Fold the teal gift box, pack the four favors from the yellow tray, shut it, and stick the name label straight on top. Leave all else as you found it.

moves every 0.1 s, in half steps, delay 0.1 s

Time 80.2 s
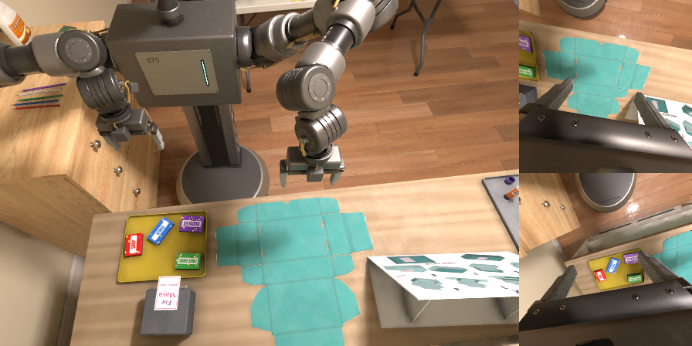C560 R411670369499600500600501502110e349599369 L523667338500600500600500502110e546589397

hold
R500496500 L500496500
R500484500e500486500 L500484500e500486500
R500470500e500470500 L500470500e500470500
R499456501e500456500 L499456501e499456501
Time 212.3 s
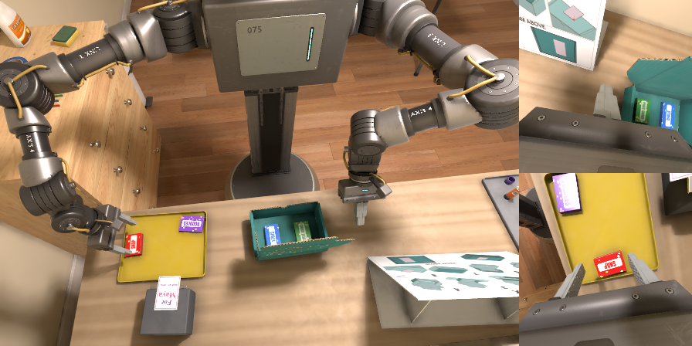C560 R395717320532595503507501400078e364619373 L560701324506582443401500489000e604607351

hold
hold
R499500501500500500497
hold
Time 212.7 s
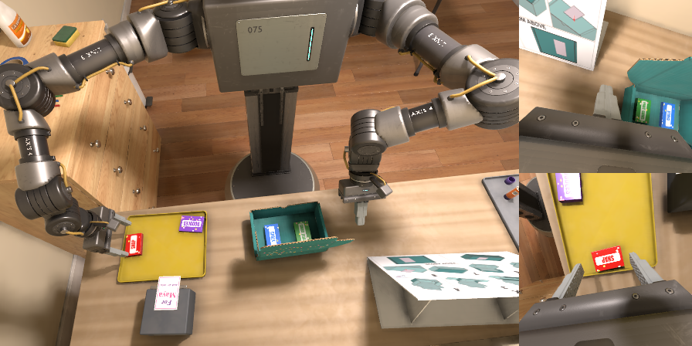C560 R393717320531595504511501401083e365619372 L561701324506582443401499489000e604607351

hold
hold
R503500500
hold
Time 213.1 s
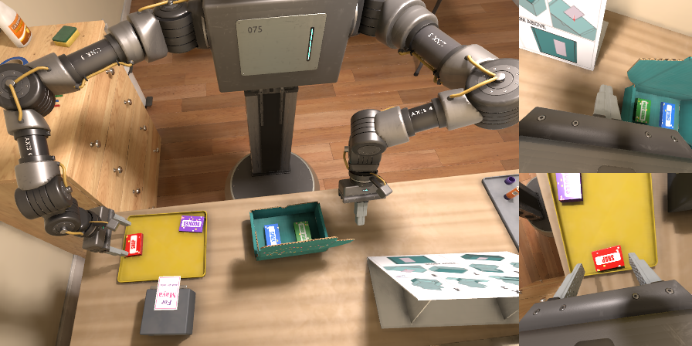C560 R393717320531595504511501401080e365619372 L561701324506582443401499489000e604607351

hold
hold
R499524499500498500503
R497546497500496500500
R497554497
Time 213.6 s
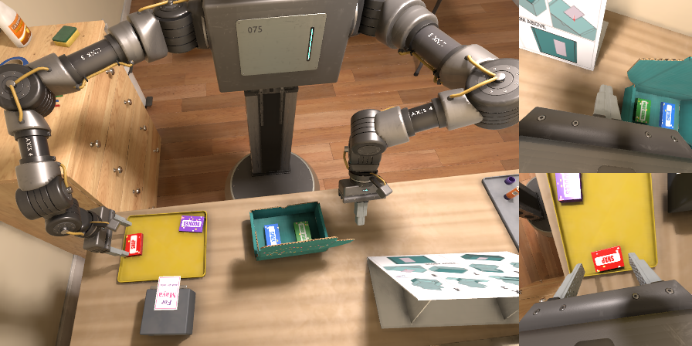C560 R393719320531595504512501401081e365620371 L561701324506582443401499489000e604607351

R500548497500498500496
R500540500
R500534500
R500520500
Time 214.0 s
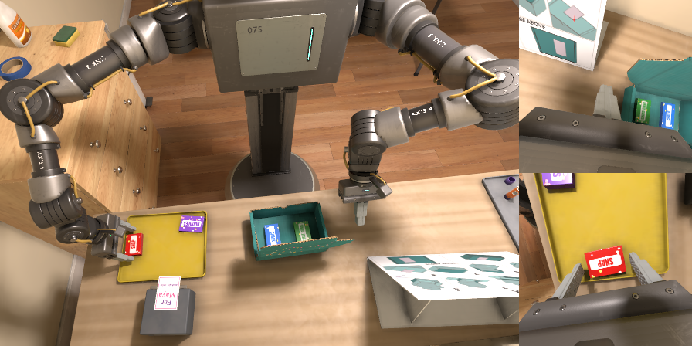C560 R392729319531595505514501401081e368625368 L561701324506582443401500489000e604607351

hold
hold
R501498501500500500478
hold
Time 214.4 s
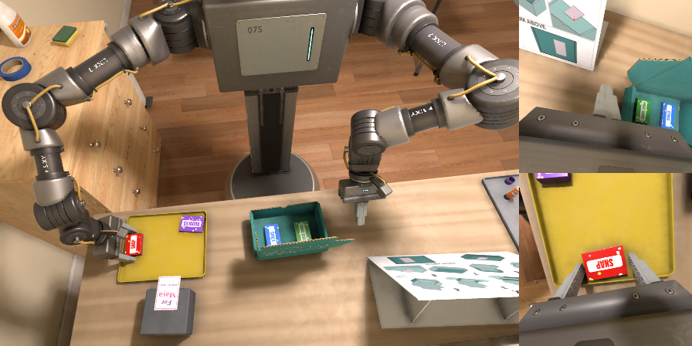C560 R392732319531595505514501401079e369627367 L561701324506582443401499489000e604607351

R500500500
hold
hold
hold
R500472503
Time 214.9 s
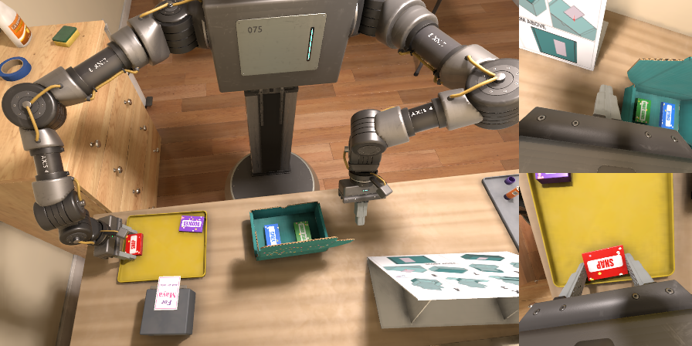C560 R393732319531595505514501401067e369627367 L561701324506582443401499489000e604607351

R506444503500502500500
R535430507500518500500
R569436512500538500500
R598452515500554500500
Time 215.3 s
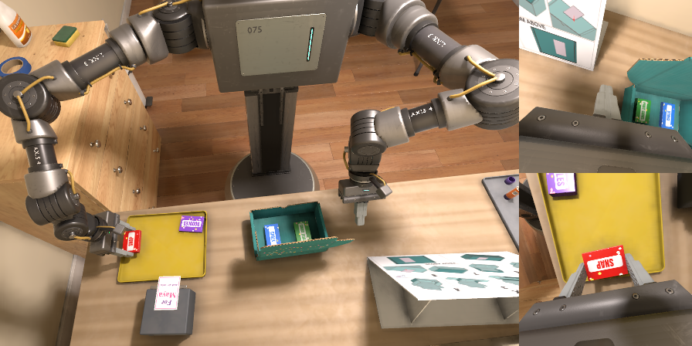C560 R395723320531595503509501400067e366622370 L561701324506582443401500489000e604607351

R615468514500564500500
R623478514500568500500e507498490
R626480517501568499500e522496469
R625478518501568499500e538498450
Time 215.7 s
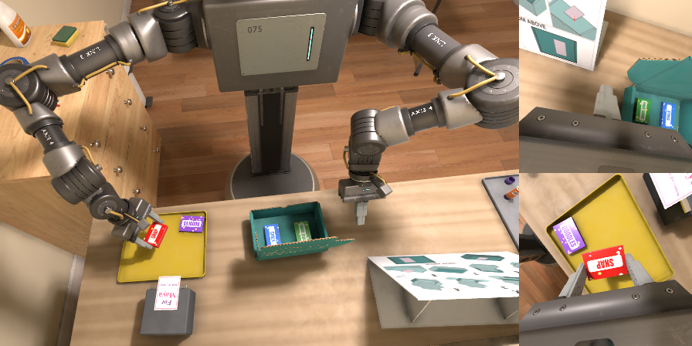C560 R417715323529595490466500406067e364621373 L561701324506582443401500489000e604607351

R623480520499570499500e556498432
R622482521500570500500e584494411
R623480520500568500500e616486396
R623478520500568500500e649476391
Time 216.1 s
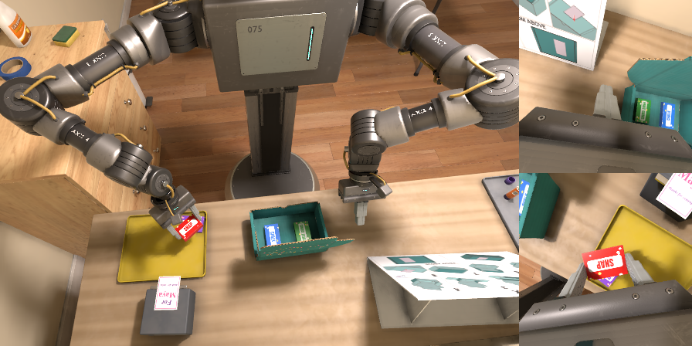C560 R442711327521595477426500433067e375620360 L561701324506582443401500489000e604607351

R622478521500566500500e677468396
R622484521500560500500e693466414
R625490518500552500500e704464437
R630500513500534500500e695468461
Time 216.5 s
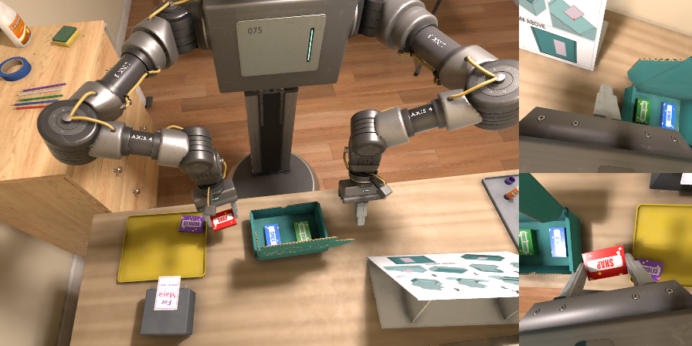C560 R468707331509595470404501472067e409615339 L561701324506582444401500489000e604607351

R633512507e674490483
R614524495
R589532483
R553532474
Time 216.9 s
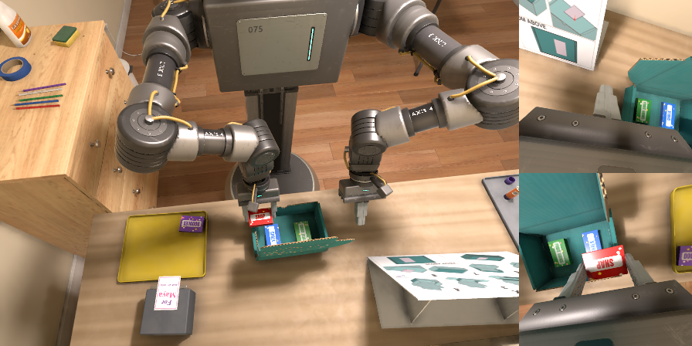C560 R494710332504595469401500487067e444612333 L561701324506582443401499489000e604607351

R527530470
R508522477
R501512487
hold
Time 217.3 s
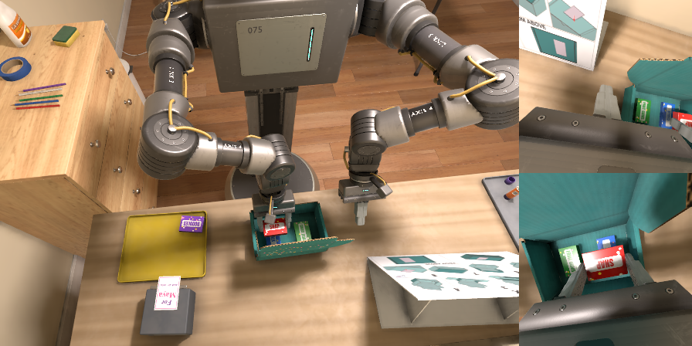C560 R502716326504595469401500487067e450618333 L561701324506582443401500489000e604607351

hold
R500500500
hold
R500500500500502500500
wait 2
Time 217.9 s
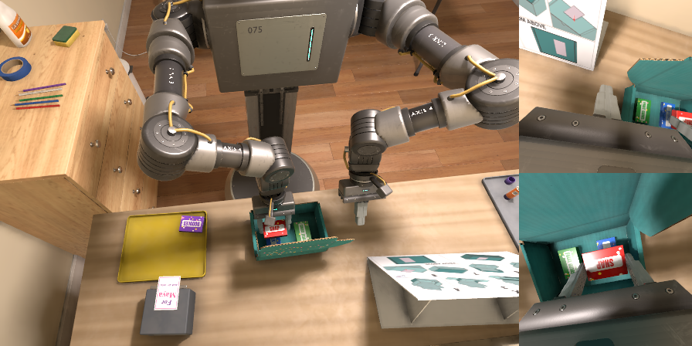C560 R502716326505595469401501487067e450619333 L561701324506582443401499489000e604607351

R500520497
R500542494
R500548494
R499540496
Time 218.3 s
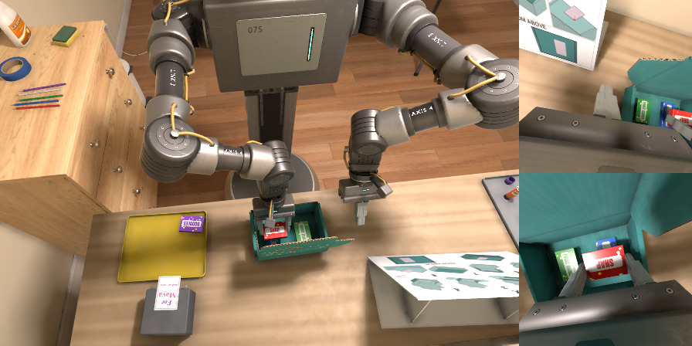C560 R502720325504595469401501488067e450622333 L561701324506582443401499489000e604607351

R500532500
R501526501500500500514
R501514501500500500508
hold
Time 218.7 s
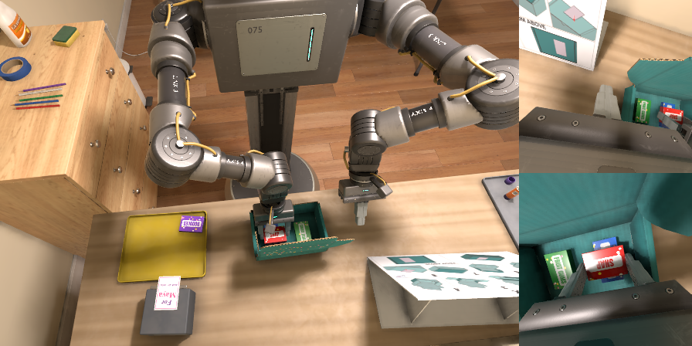C560 R502728325504595469401501488069e451628334 L561701324506582443401499489000e604607351

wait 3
R500500500
hold
hold
R500470503e500470497
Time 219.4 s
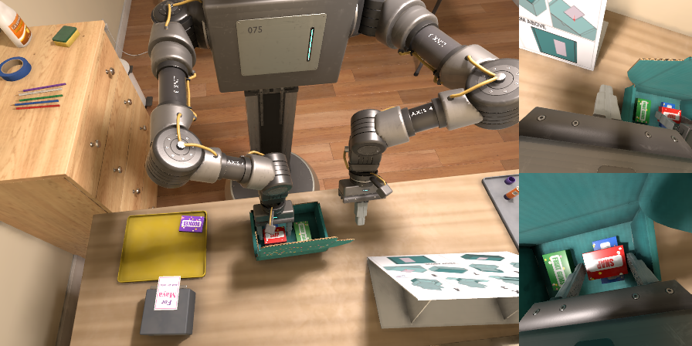C560 R502728325504595469401501488075e451629334 L561701324506582443401499489000e604607351

R497436509
R482406530
R457402550
R413422538
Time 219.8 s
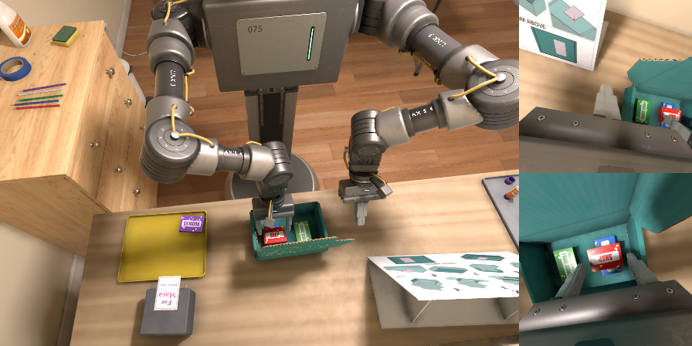C560 R501717327505595469401501488075e449619333 L561701324506582443401499489000e604607351

R376456515500498500503e380456506
R367482504500486500500e353482513
R381498501501470501495e345502524
R408510502501450501500e348518536
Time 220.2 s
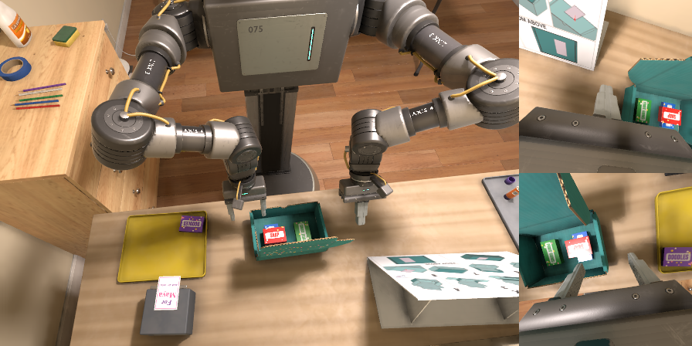C560 R480706333506595469401501484078e428610334 L561701324506582443401499489000e604607351

R429518506501434501489
R441522506500428500500
R441526506500428500497
R439526505500426500500
